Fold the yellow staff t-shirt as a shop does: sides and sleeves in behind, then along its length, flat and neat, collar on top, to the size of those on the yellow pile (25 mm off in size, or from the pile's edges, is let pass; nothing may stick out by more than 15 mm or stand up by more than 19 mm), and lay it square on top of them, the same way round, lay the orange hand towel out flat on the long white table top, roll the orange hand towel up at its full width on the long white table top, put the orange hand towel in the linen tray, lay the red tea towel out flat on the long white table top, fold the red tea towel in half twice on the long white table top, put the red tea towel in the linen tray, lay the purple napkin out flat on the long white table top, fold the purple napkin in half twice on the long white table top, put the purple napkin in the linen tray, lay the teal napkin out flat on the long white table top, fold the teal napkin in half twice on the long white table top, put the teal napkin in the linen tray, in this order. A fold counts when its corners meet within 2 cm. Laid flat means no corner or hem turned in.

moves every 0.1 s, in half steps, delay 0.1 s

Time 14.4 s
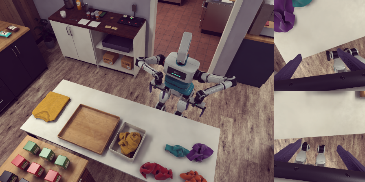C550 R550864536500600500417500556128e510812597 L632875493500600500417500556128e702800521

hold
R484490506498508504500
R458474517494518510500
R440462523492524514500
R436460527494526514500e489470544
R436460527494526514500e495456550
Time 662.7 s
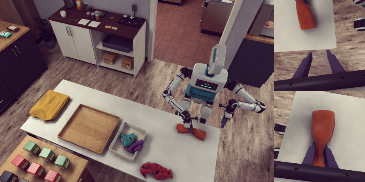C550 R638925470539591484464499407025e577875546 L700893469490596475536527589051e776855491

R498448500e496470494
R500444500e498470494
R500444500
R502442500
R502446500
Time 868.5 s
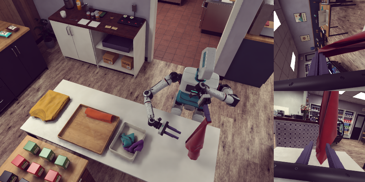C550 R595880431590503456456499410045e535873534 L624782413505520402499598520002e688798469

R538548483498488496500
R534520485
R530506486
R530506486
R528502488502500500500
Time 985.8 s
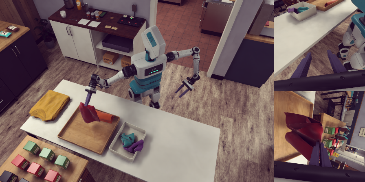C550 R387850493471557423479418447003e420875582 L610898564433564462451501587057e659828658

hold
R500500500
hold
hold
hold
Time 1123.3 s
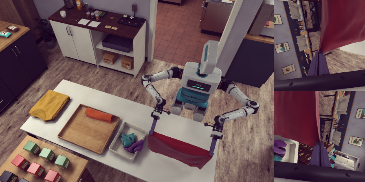C550 R529843418469550419482413454002e522819543 L636842377468550419519587546002e727808459

R519556558504500500500 L523554554504500498500e534512507
R519556560506500498500 L523556556504500498500e530510507
R521562560506500494500 L523562558508500500500
R523566562506500492500 L525568562510500502500
R525564562506500494500 L525566564510500502500
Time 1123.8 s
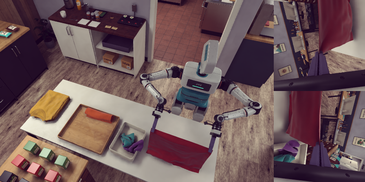C550 R534859434470554421479416450002e518824554 L642858392468554422519584550002e736813461

R525564562506500492500 L523566564508500502500
R525566562504500492500 L525564562508500502500
R525566564504498492500 L525564562510500502500
R525564564506498492500 L525564564510500502500e528522514
R525564564506500492500e497510538 L525566566510502504500e526522518
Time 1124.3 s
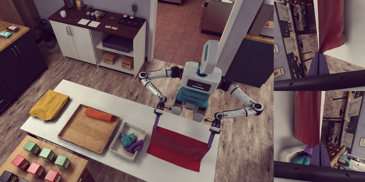C550 R541877451475559423474419447002e516830566 L649876410467559426517581557002e744821465

R525564566506500492500 L525562566510502504500
R525562566504500490500 L525562566510500504500
R527564568504498490500 L527562568508500504500
R527562568504498490500 L527562568508502504500
R527560568504500490500 L527560568510502506500
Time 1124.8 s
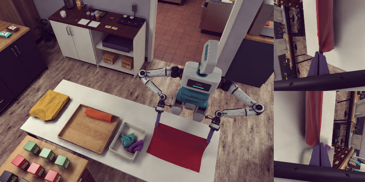C550 R549894470480563425467424444002e516833578 L656893428464563432515576563002e752829470

R525560568504500490500 L527560568510500506500
R525560570504498490500 L527560568510500504500e522522520
R525560570506498490500 L527558568510502504500e522518522
R525554568504498490500 L525552566510502506500
R523548564504498488500 L525548564510502506500
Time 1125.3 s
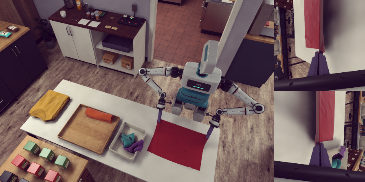C550 R556910488487567427461429441002e517835588 L664909447460567438512571569002e759836477

R523546564504498488500 L525548564510502506500
R523546564502498490500 L525546560508502506500
R523546564502498490500 L527546560508502506500
R521544560504500490500 L525544558510500506500
R513532542504500492500 L519532542508500504500
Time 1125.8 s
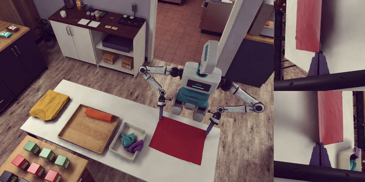C550 R563923506496570428455435439002e519834595 L670922464454570445509566575002e765840484

R504518524502500494500 L512520522504502504500
R502512516500500494500 L510514512504500504500
R500512514500500496500 L510512510504500502500
R498508508 L506506506
R494502502502500500500 L504504500
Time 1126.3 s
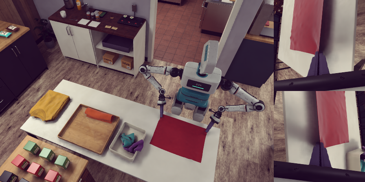C550 R566927512500570429452438438002e519833597 L673927471451570448507562578002e767841487

R494500500
hold
R496500498500500500514 L502500496500500500514
R494500498500500500507 L502498496500500500507
R494498498500502500516 L504496494500498500516
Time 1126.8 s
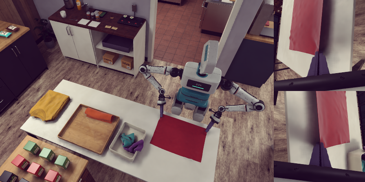C550 R566927512501571429452439438002e519833597 L673927471451571449507562578002e767840487

R496496498
R496494498500500500517 L502496498500500500508
R484494508500498498500 L518494496502502500500
R470494518502498496500 L534494493504502502512
R462494523502498494500 L542494493504502504500
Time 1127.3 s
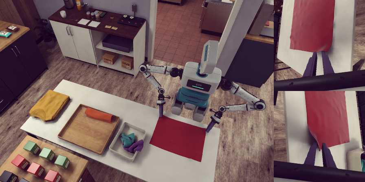C550 R563926514501571430451439437019e520828601 L676926470451571449507561579020e772836492

R462492517502498496507 L538494487506502502506
R468486489506498498500 L515486470506502496500
R475478456510498502500 L489478450506502492500
R479474440512496504506 L477476442508504490506
R481472442514496504500 L475474442508504488500
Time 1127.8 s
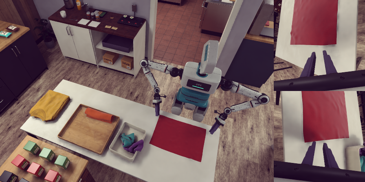C550 R554922510504575434451444433032e521824604 L680922462452575454510556582032e774831496

R477472442514498504506 L477472442508504488506
R475472438514496504500 L475470436508504488500
R475474430516496502500 L471472430510504488500
R479488422520496502500 L461488431514504484500
R485504418524496504503e490572404 L451504429516502480503
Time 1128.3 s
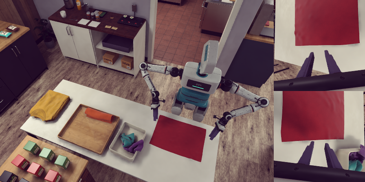C550 R547915492504584446455453424038e517833591 L673914444460584463520548586038e764830481

R487512414526496504500 L447510429518502480500e406484410
R487512416526496504500 L449508429518504480500
R483506414526496504500 L451508429516504480500
R483508414526498504504 L451510429516502480504
R483508412526498506500 L451510429516502480500
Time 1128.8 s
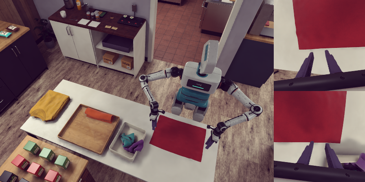C550 R543917469504595469460473412045e521847558 L658916424477595479531528591045e736827460

R485510416524498506500 L451508429516502482500
R485508424522498504500 L455508435514502482500
R483508432520498506500 L459506441512502484500
R487506450514498506500 L471504456508502488500
R494504478506500504504 L490502478502500494504
